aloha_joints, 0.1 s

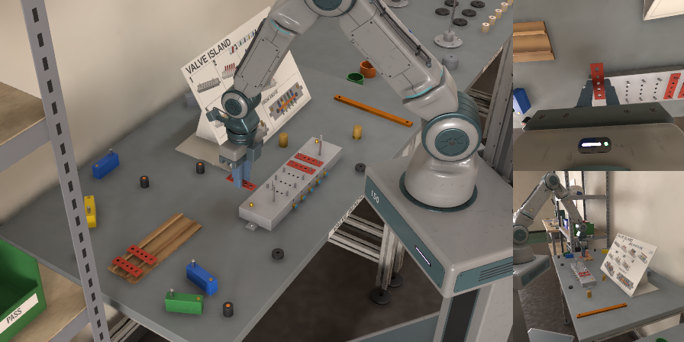R joints 30 37 -9 118 12 26 8, 411 -272 94, 1 -1 -100, -83 -56 0, 21. Torso joints 602. Base. Camera 859 969 1148, -29 -73 -62, -93 36 0
[0.531, 0.641, -0.154, 2.056, 0.209, 0.449, 0.137, 0.19, 0.602, 0.000, 0.000, 0.000]

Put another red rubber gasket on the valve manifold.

[0.661, 0.589, -0.140, 2.172, 0.194, 0.389, 0.015, 0.00, 0.602, 0.000, 0.000, 0.000]
